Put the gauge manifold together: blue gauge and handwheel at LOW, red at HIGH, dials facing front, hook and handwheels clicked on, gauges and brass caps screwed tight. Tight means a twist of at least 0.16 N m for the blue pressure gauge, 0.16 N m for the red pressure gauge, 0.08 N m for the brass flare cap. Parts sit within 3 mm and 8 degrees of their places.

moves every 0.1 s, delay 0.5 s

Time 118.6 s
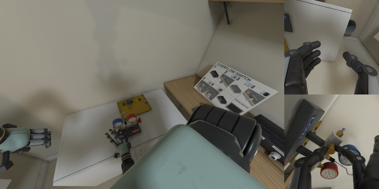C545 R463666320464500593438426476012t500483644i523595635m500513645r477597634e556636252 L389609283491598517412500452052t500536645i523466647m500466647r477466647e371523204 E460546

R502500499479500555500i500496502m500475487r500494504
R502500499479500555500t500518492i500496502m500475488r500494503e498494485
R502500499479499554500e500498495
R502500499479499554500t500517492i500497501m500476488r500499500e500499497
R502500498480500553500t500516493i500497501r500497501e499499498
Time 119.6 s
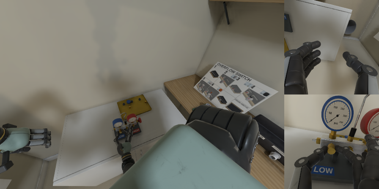C545 R463667320464500593592485535012t500484644i523580644m500514646r477582643e555631237 L389609283491598517412500452052t500536645i523466647m500466647r477466647e371523204 E460546

R502499500519500450500t500499499i500501500m500500499
R501500500521500446500
R501499500521500446500t500497500m500502500
R501499500522500445500t500497500e501507521
R501499500521500446500m500502500
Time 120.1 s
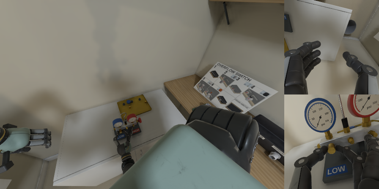C545 R463667320464500593590526534015t500482645i523580644m500516647r477581644e555631237 L389609283491598517412500452052t500536645i523466647m500466647r477466647e371523204 E460546

R501499501521500446500t500499500i500507496m500502500r500507496
R500499500521500446500i500514492m500502500r500513492
R501499500521500446500i500514492r500513491e498502506
R501500499521500446500t500502500i500516488m500497500r500515489e499499497
R501500499521500446500t500504500r500511492
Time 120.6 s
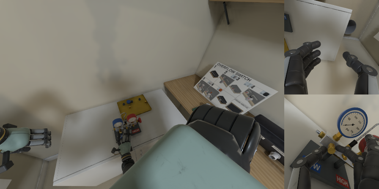C545 R463666320464500593556420521020t500479644i523581644m500517646r477582643e556634247 L389609283491598517412500452052t500536645i523466647m500466647r477466647e371523204 E460546

R501499500516500459500m500496500e498500500
R501499501507500481500t500504500m500496500
R501499500t500501499i500503497m500497499
Rt500510496i500501499m500484493r500497502
Rt500519491i500498502m500472485r500494505
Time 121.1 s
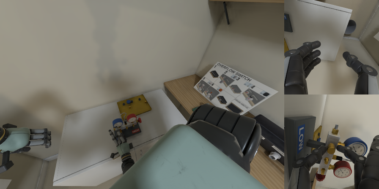C545 R463666320464500593467406487022t500479644i523596635m500519646r477595635e556635251 L389609283491598517412500452052t500536645i523466647m500466647r477466647e371523204 E460546

Rt500522489i500495504m500469482r500494505
R501499499499500504500t500523489i500494505m500469482r500494505
R502499499492500522500i500494505r500494505
R502499499484500541500i500495504r500493505
R502500499481500550500i500496503r500493505
R502500499480500552500
